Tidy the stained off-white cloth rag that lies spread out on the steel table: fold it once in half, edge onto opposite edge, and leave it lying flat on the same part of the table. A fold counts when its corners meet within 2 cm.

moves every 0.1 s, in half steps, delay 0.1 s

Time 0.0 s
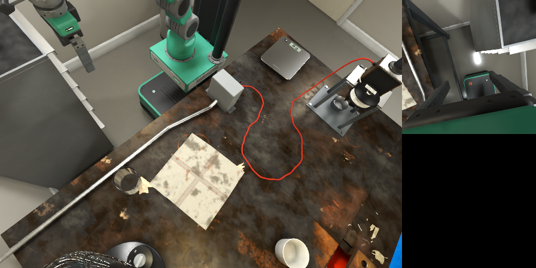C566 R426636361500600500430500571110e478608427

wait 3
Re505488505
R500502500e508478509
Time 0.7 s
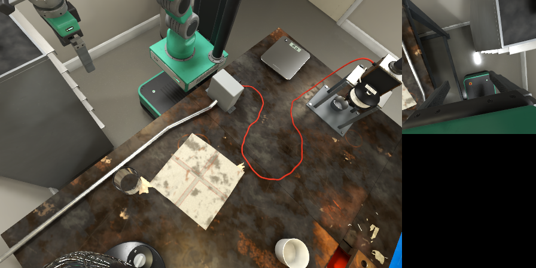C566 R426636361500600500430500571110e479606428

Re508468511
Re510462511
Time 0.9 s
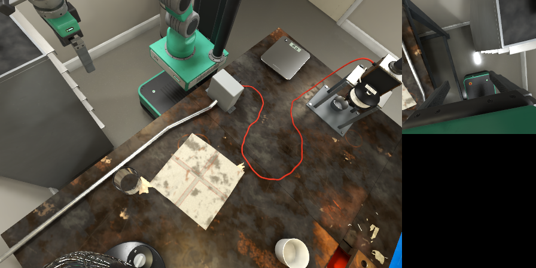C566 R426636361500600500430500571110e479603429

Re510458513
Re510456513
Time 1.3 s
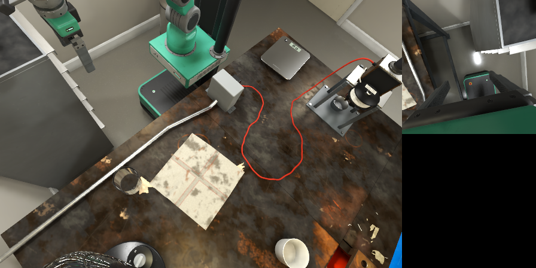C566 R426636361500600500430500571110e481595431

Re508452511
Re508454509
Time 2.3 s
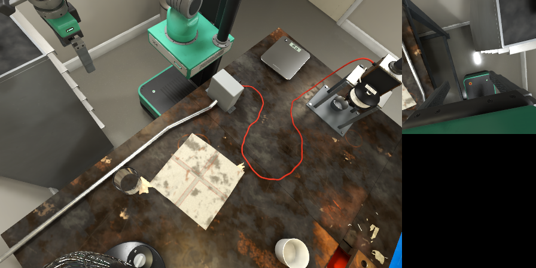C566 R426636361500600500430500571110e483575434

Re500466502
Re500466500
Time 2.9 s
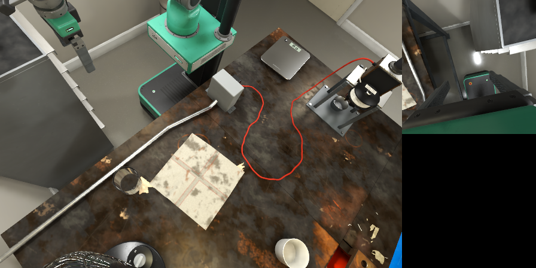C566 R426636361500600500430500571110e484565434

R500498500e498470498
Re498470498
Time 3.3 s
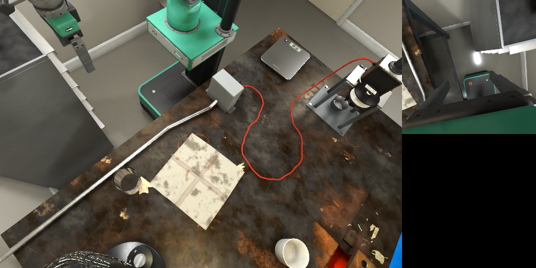C566 R426636361500600500430500571110e483560434

Re498474498
Re498476498
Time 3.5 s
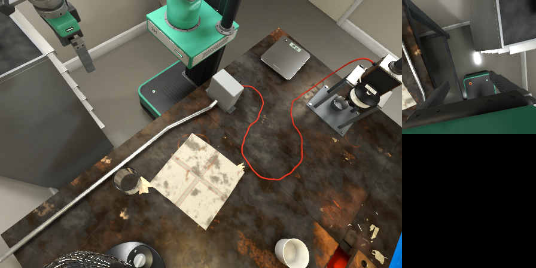C566 R426636361500600500430500571110e483557434

Re498484498
hold
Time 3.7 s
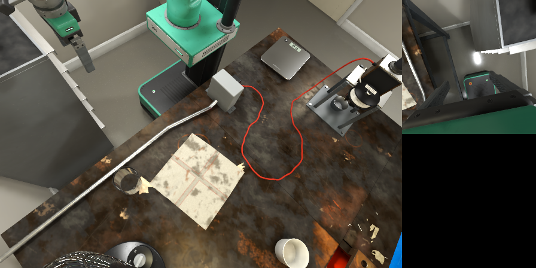C566 R426636361500600500430500571110e483554433

Re500498500
hold
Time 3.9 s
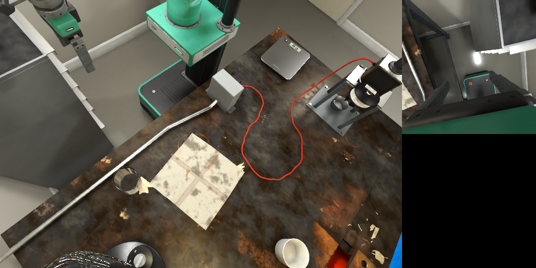C566 R426636361500600500430500571110e483553433

hold
R520500485500498500490
R541502465500498500480
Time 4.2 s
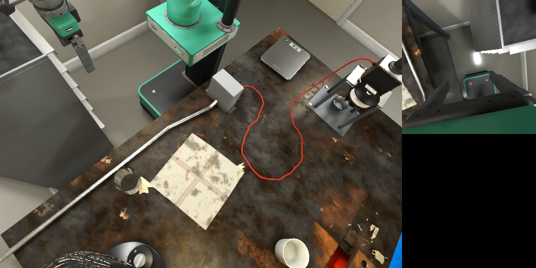C566 R426636361500600500430500571110e483553433

R564504445500496500500
R578508432500496500470
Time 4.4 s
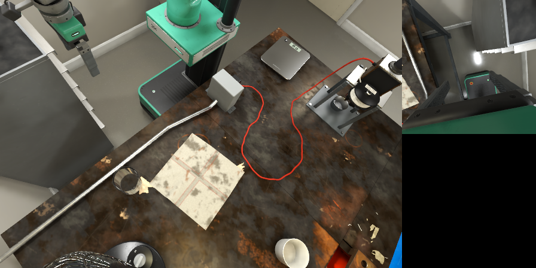C566 R431636357500600500429500571110e484553432

R589510426500496500500
R592512422500496500472
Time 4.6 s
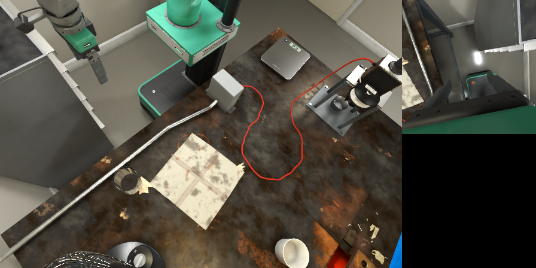C566 R439637350500600500428500569094e485554430

R592514422498494498500
R589516424498494498480
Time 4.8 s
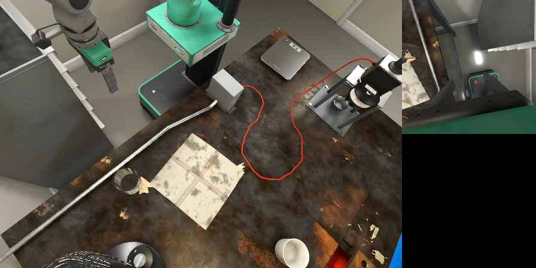C566 R449638342499600501427499568076e487555426

R589518424
R589520424500496500488
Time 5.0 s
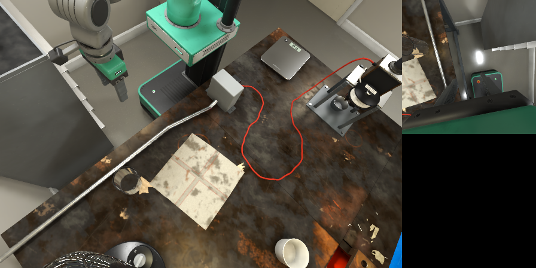C566 R457640335500600500426500567061e489557422

R589526422500494500500
R587528423498494498489
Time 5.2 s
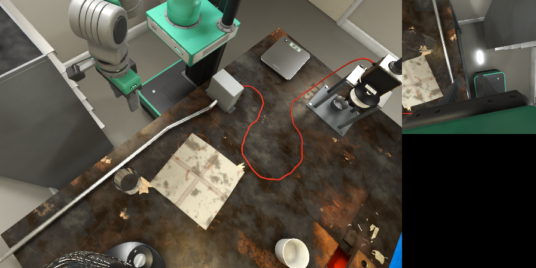C566 R466642328499600501425499566051e490559417

R587534425498494498500
R585538427498496498489
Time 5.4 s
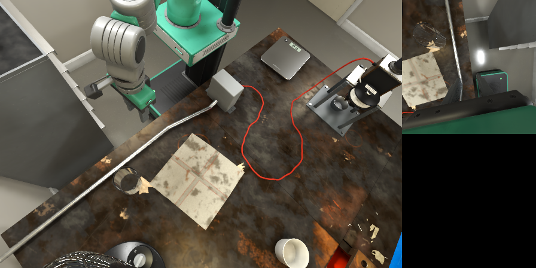C566 R475645320500600501424499565041e492563411

R584546429498496500500
R578554432498496498489
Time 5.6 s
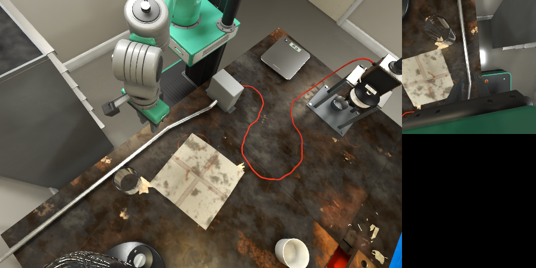C566 R483649313500600501423499563031e495567405

R571568438498494498500
R562578443498494498500
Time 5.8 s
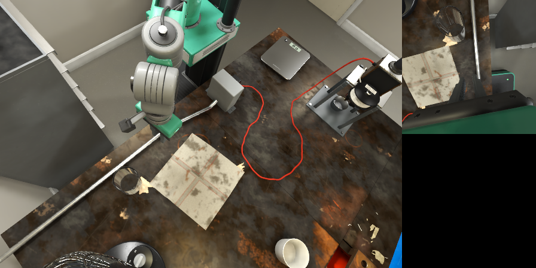C566 R491654307500600501422499562021e497573400

R546578458
R528572473498496500500
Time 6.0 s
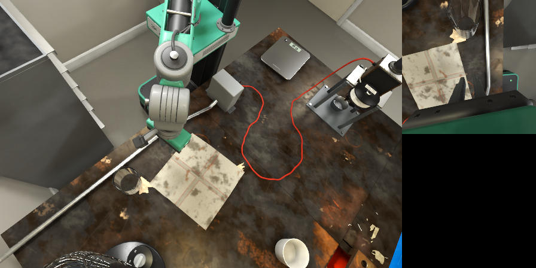C566 R497663302500600501420499561021e500579394

R512556486
R503538495
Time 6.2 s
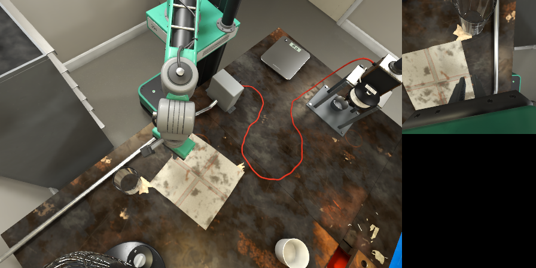C566 R499669299500600501420499560021e501584391

R502520498
hold
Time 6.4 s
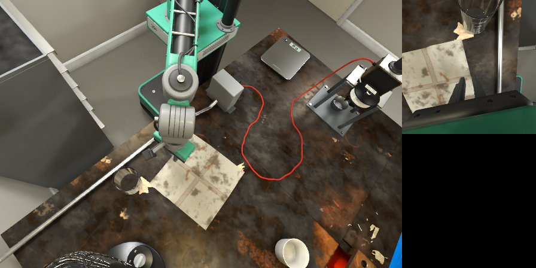C566 R500673299500600500420499559021e501586390

hold
hold
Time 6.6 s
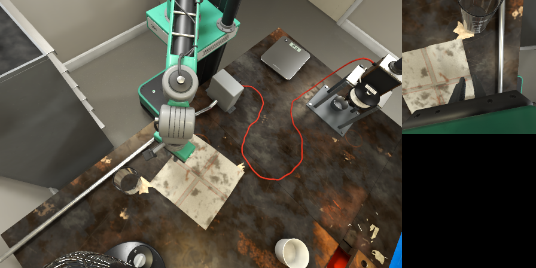C566 R500673299500600500420500559021e501586390

R496516503
R496534503
R496540503
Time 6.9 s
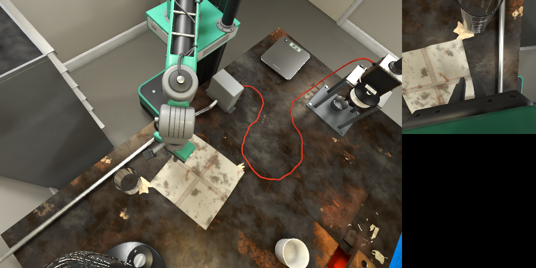C566 R500674299500600500420500559021e501586390

R498530500
R500522500
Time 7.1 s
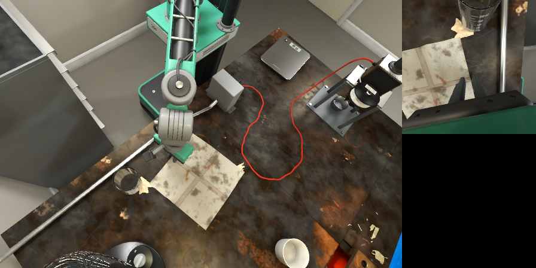C566 R499678299500600500420500559021e501587389

R500518500
R500514500
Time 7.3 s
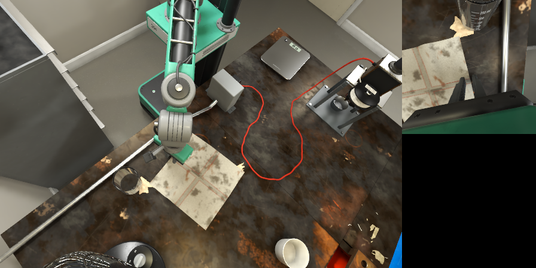C566 R499680299500600500420500559021e501588389

R500514502
hold
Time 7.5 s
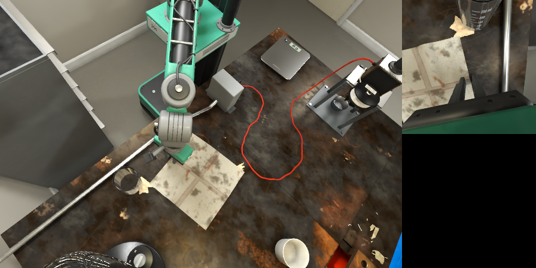C566 R499681299500600500420500559021e501588389

hold
R498506502
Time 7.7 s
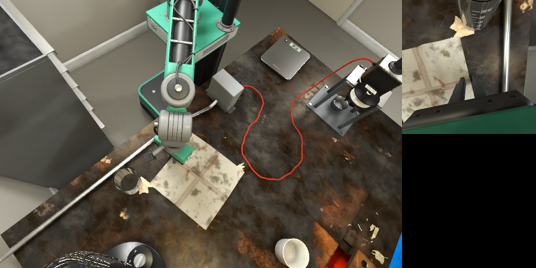C566 R499681299500600499420500559021e501588389

R498500502
hold
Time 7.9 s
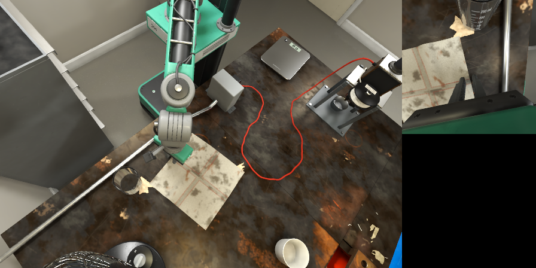C566 R499681299500600500420500559021e501588389

R500498500
hold
R500500500
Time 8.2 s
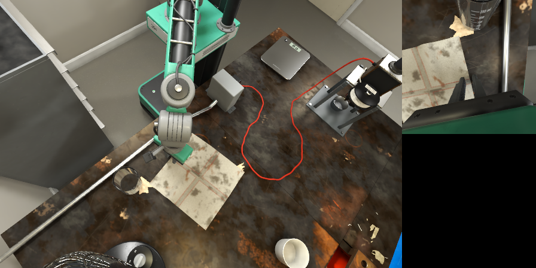C566 R499681299500600500420500559021e501588389

hold
R500496500
R502492500
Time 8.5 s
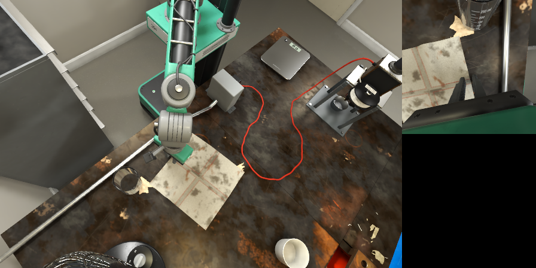C566 R499681299500600500420500559021e501588389

hold
R500502500
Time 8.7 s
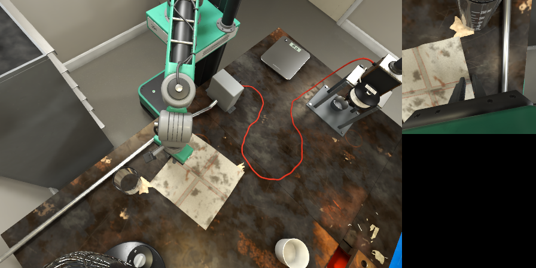C566 R499680299500600500420500559021e501588389

R500508500
R500510500
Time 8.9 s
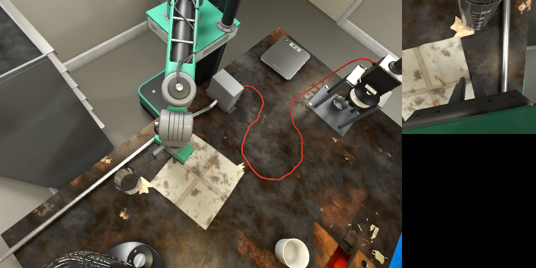C566 R499680299500600500420500559021e501588389

hold
R500504500
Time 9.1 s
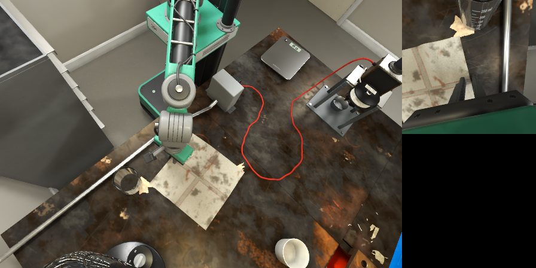C566 R499681299500600500420500559021e501588389

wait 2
R498504502500500500496
R496504503500500500491
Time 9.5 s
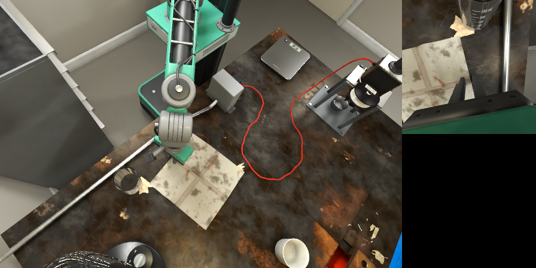C566 R499681299500600500420500559021e501588389

R494504503
R495504505500500500488
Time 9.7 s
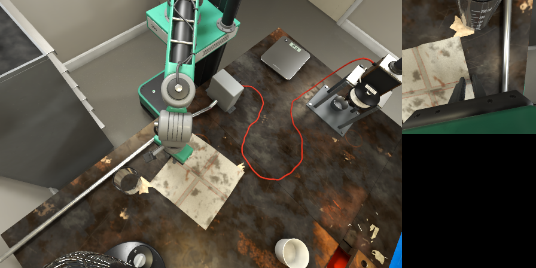C566 R499681299500600500420500559021e501588389

R495504505
R495504505502500500494
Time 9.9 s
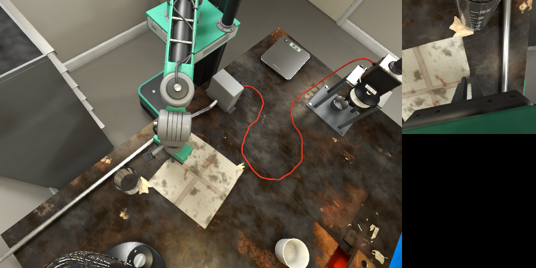C566 R499681300500600499420500559009e501587389

R495504505
hold
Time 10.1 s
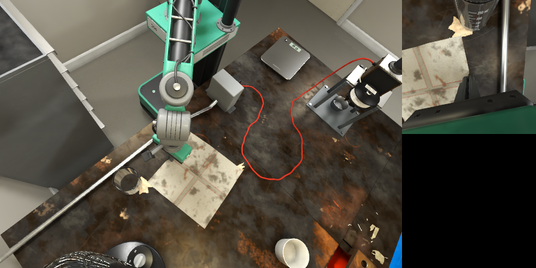C566 R498680300500600500419500559005e501587390

R497504505
R496504503
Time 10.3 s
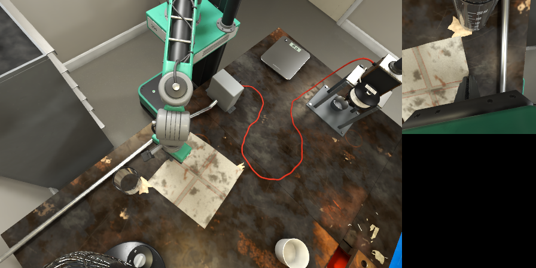C566 R498680300500600500419500559005e500587390

hold
R498500502
R500488500
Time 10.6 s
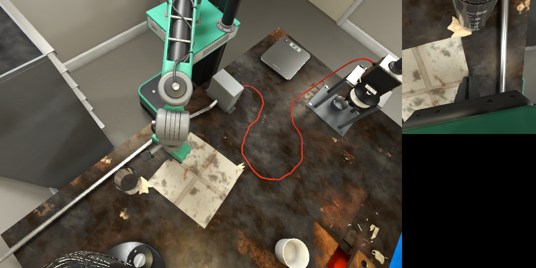C566 R498680300500600500419500559005e500587390

R504474497
R511462492500500500495
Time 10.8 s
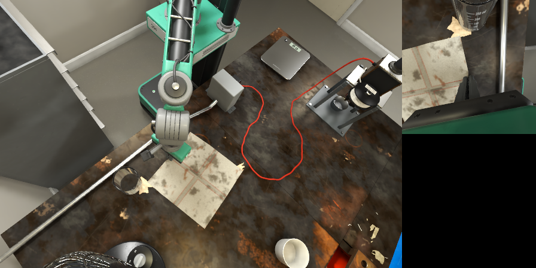C566 R498680300500600500419500559003e500587390

R516458489
R523462482
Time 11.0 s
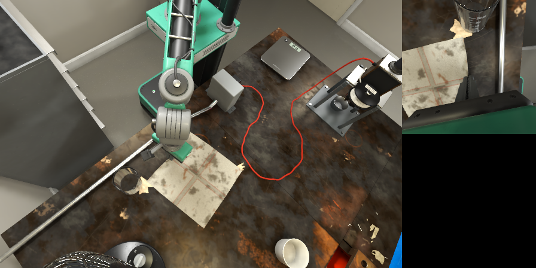C566 R499676300500600500419500559003e501586390

R525468482
R518484489500500500500
